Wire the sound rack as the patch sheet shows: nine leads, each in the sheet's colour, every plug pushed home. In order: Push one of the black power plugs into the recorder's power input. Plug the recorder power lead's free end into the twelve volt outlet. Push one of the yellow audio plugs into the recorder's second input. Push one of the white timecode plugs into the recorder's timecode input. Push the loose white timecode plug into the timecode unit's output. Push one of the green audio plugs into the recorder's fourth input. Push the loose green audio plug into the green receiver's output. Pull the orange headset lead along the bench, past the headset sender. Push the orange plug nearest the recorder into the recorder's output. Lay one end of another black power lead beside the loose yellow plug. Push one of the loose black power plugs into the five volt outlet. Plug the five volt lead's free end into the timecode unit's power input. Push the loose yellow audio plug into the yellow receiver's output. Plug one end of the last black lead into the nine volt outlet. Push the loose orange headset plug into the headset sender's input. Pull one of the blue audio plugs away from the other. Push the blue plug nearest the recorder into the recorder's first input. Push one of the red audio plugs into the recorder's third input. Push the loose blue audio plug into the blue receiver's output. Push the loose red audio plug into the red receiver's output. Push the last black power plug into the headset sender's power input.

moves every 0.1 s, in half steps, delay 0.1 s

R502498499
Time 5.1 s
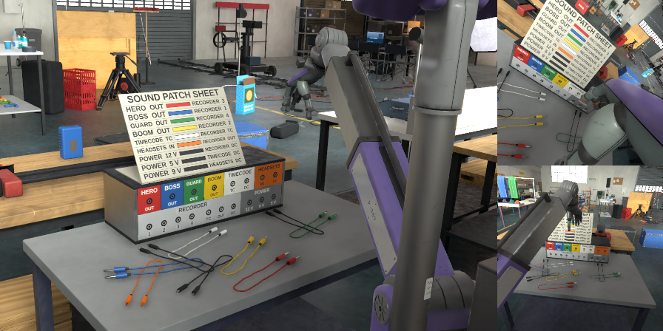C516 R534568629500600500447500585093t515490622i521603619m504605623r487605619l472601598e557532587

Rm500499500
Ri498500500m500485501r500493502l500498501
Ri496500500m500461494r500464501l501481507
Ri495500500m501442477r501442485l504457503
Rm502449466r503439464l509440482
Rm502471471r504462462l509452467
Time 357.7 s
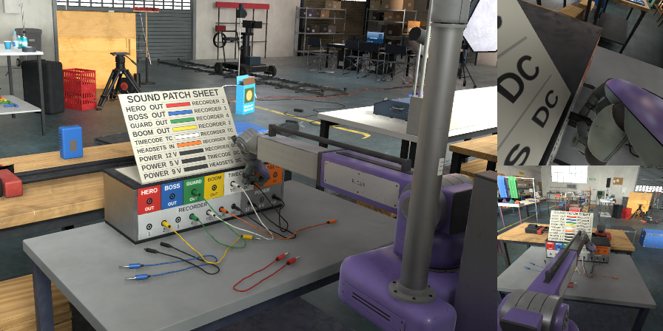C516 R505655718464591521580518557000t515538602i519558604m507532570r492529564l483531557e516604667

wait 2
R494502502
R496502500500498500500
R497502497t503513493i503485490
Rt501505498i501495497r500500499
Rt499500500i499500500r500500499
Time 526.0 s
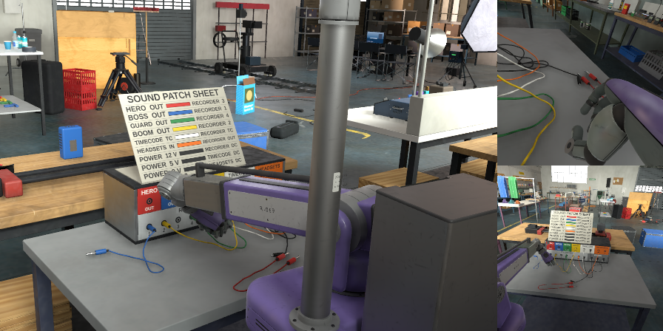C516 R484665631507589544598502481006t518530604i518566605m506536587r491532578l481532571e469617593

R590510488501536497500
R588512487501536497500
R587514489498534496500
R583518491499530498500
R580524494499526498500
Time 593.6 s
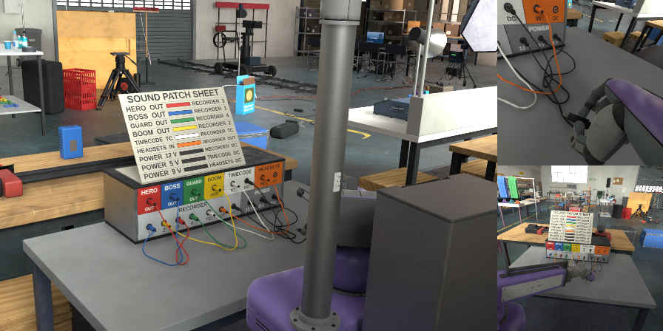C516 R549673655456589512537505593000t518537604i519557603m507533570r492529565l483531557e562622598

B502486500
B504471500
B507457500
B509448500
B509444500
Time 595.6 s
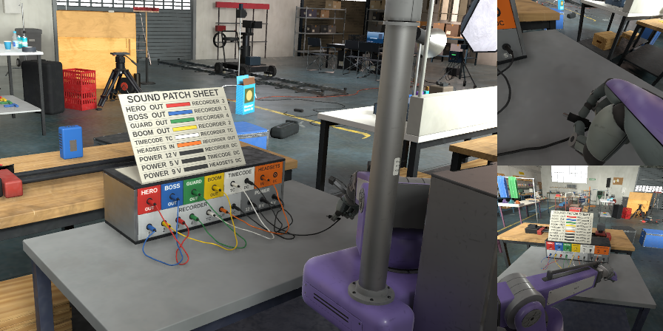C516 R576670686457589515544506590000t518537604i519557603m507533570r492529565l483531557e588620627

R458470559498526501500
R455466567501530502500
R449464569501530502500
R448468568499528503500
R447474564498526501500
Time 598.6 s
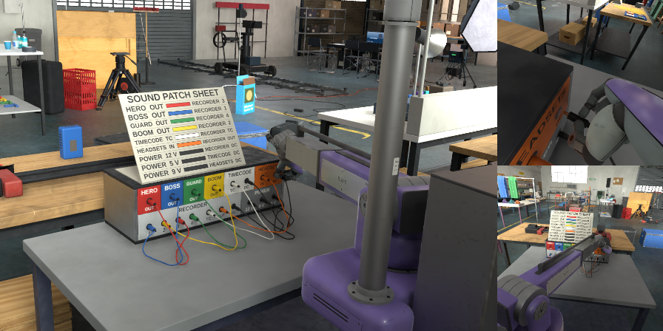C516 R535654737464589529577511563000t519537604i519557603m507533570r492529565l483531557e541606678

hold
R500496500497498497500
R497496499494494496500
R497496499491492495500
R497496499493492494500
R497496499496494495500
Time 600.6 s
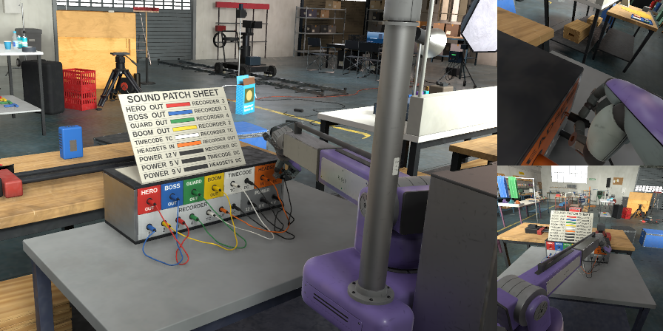C516 R533653738467592522574511567000t517537604i519557603m507533570r492529565l483531557e539604682

R501498497
hold
hold
hold
hold
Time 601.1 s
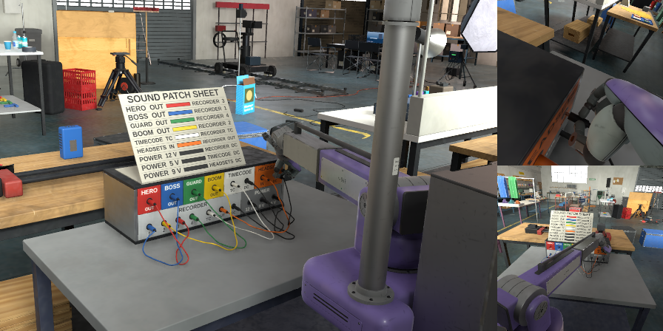C516 R533653738467592522574511567000t518537604i519557603m507533570r492529565l483531557e539604682

hold
Rt501508494i501493497r500500498
R498498501t501507494i501494497
R496498502
R495498504t501508494i501493497
R494498507t501509492i501491495
R494498507t502511491i502490494
R492498506t503513490i503488492
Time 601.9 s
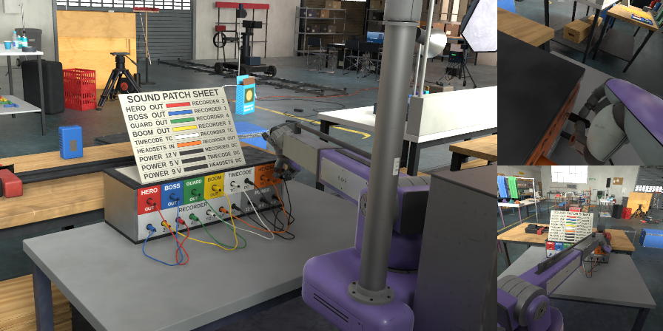C516 R533653739467592522574511567000t517537604i519557604m507533570r492529564l483531557e539605683

R491498508t503514489i503486491
R491498508t503515488i504484489
R489500509
Rt503515489
R490500507
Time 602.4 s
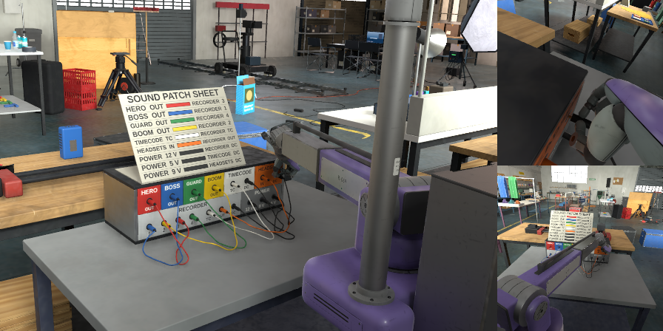C516 R532653740467592522574511566000t517538603i519558604m507533570r492529564l483531557e538604684

R492500506
hold
hold
R496500502
R498500501t503512492i503488492
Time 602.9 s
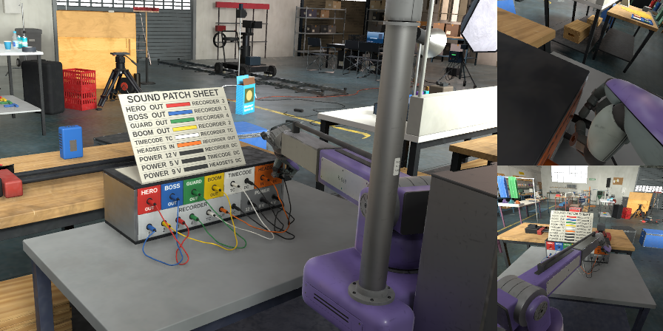C516 R532653740466592522574511567000t517538604i519557604m507533570r492529564l483531557e538604684

Rt501504498i501496498r500500499
Rt499500500i500501500r500500499
Rt500499500r499500500
Rt500499500i500501501r499500500
Rt500498500i499501501r500500499
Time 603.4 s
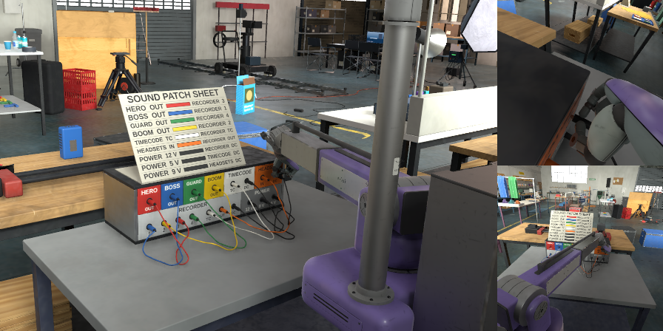C516 R531653740466592522574511567000t516537604i519559604m507533570r492529564l483531557e538604684

Rt500496501i499503501r500500499
Rt500493502i499507501m500500504r500500503l500500503
Rt501495501i499507501m500501507r499501506l500500505
Rt501498499i500504500m500502512l500501509
Ri500500499m500502507r499502509l500501508
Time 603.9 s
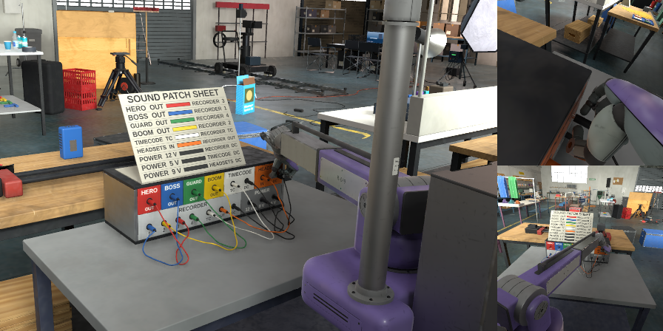C516 R531654740467592522574511567004t517530605i518566605m507533577r492529570l482531562e538605684

Rm500502506l500501503
Rl500501502
Ri500499500m500501503r500501503l500501505
Rm499501503
Rm499501503l500501502
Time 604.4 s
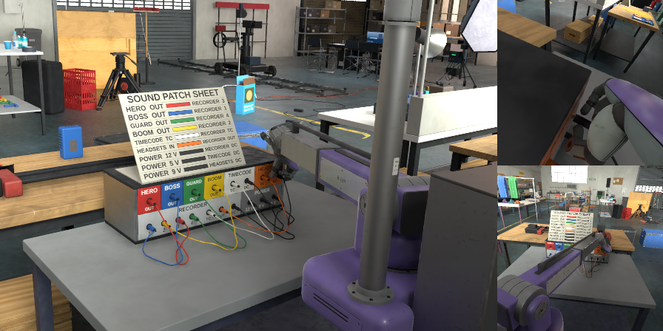C516 R531653740467592522574511567004t518531604i518565605m506535584r491532578l482532570e538605684

R503496497m500501503l500501501
R507496495
R508498492
R507500491l500500501
R505502491
R506504493
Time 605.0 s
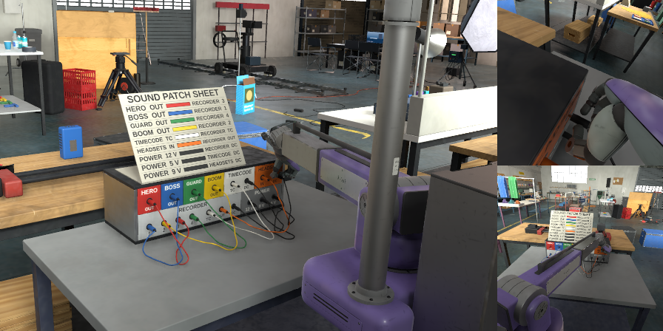C516 R532654739467592522574511567004t517531604i518565605m507536586r491532578l482533570e539605682

R504504494
R505500496
hold
hold
hold
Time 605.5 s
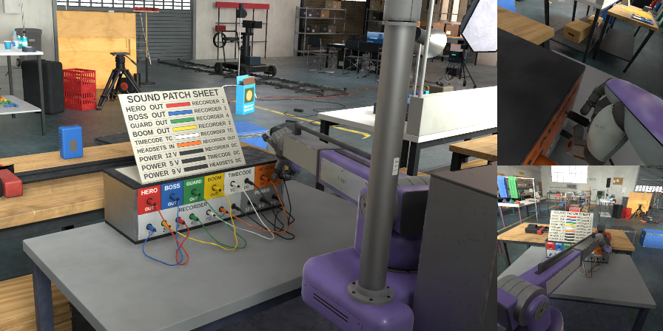C516 R533654738467592522574511567004t517531604i518564605m507536586r491532579l482532570e539605682

Rt500503501i500497500
Rt500505500i501496499
Ri501495499
Rt500503500i501495499
Rt500497500i500496499
Rt500498499i500499499
Rt500502498i500498499m500499498r500499497l501500499
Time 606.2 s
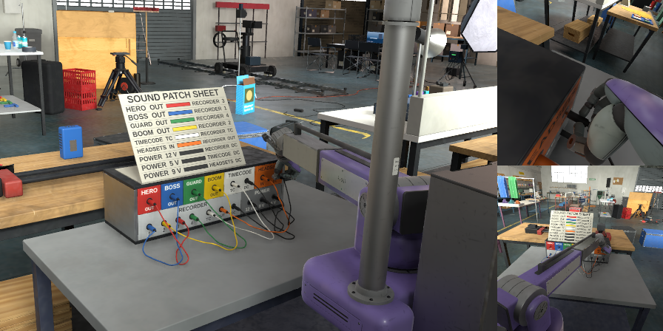C516 R533654738467592522574511567000t518533604i519559604m507536586r491532579l482532570e539605682

Rt501505497i501496497m500498496r500499496l501499496
Rt501505498m500498496r500499496l502499496
Rt500506498i501493497m500498496r500499496l502499496
Rm500498496r500499496l502500496
Rm500499496r500499496l501499496
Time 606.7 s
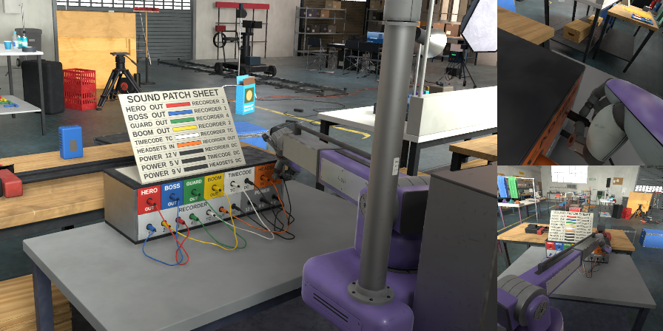C516 R533654738467592522574511567000t518536603i519558603m507534582r491530574l483531565e539605682

Rm500499496r500499496l501499496
Rm500499496r500499496l500499496
Rm500499496r500499496
Rt501507496i502491495m500499496r500499496
Rt501513492i503486490m500500497r500500496l500501500
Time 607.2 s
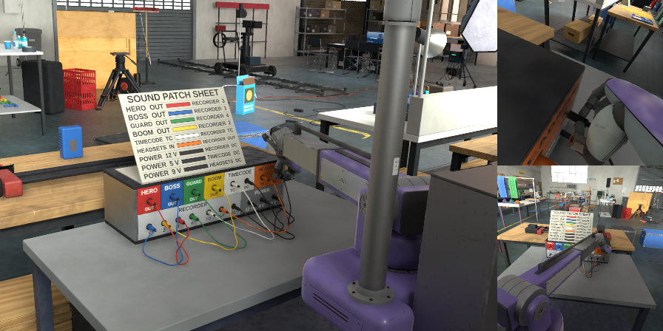C516 R533654738467592522574511567000t518536604i519558604m507532575r492529568l483530559e539605682

Rt502518488i504482486m500500497l500501500
Rr500500497l500501499
Rt503519488i504482487m500500497r500500497
Rr500500497
Rr500500497
hold
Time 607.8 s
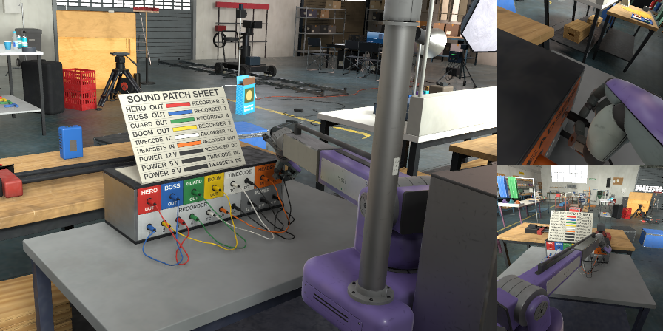C516 R533654738466592522574511567000t518537604i519556603m507532570r492529565l483531557e539605682

hold
R498500501
R495498504
R493498505t502519486i504483487l501500500
R492498508
R493498509
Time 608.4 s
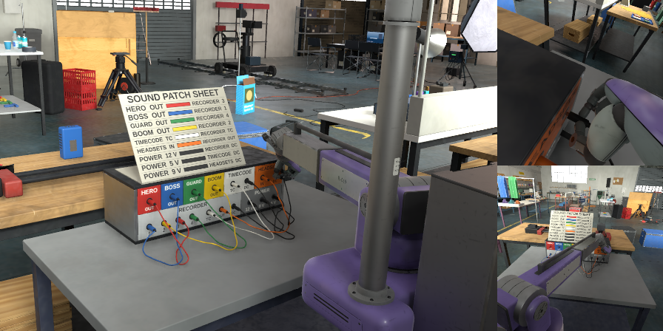C516 R533654739467592522574511567000t516537604i519556603m507532570r492529564l483531556e539605683

R491500510
R489500511
R489502511
R489502511
R488502512
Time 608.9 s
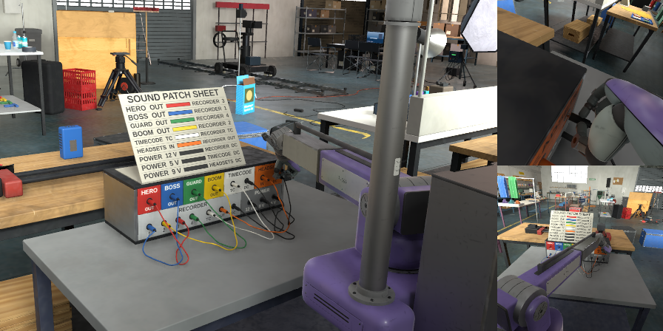C516 R533654739466591522574511566000t514538604i519556603m507532570r492529564l483531556e539605683

R487502514
hold
R498502501
hold
hold
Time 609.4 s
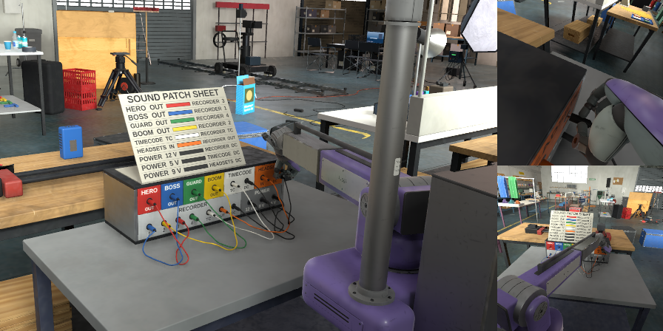C516 R533654739466591523574511567000t514538604i519556603m507532570r492529564l483531556e539605683

hold
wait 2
R494502501498502501500
R492502501497504499500
R492502501497508497500
R492500501497510497500
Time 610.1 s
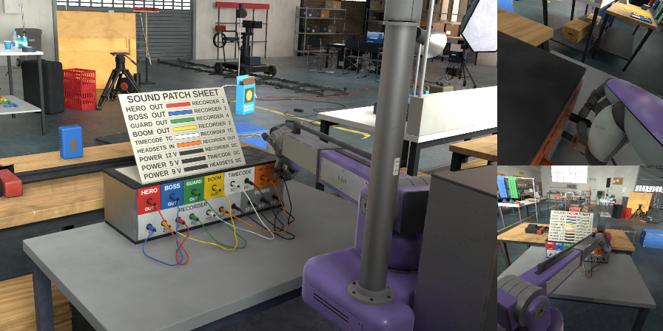C516 R533654739467592522575511565000t514538604i519556603m507532570r492529564l483531556e538605684

R492500501497510497500
R492500501497510497500
R493500499497508497500
R494500501
hold
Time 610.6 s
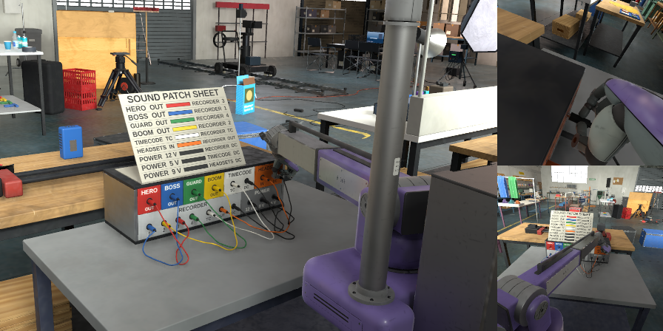C516 R532654739471593522581511558000t514538604i519556603m507532570r492529564l483531556e534604685

hold
R494500502500500500500
hold
hold
R494498502
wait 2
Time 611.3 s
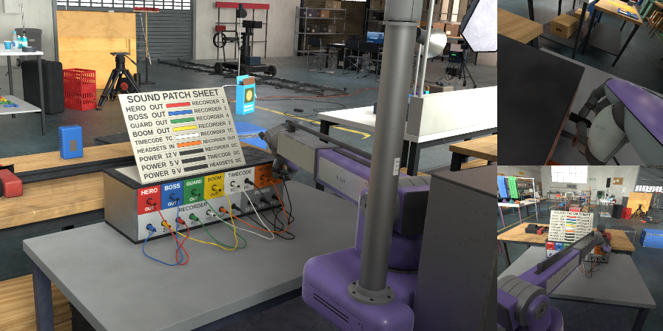C516 R532654739471593522581511557000t514538604i519557603m507532570r492529564l483531556e534604685

hold
R495498504
R494498507
R492498508
R489498509
R489500509
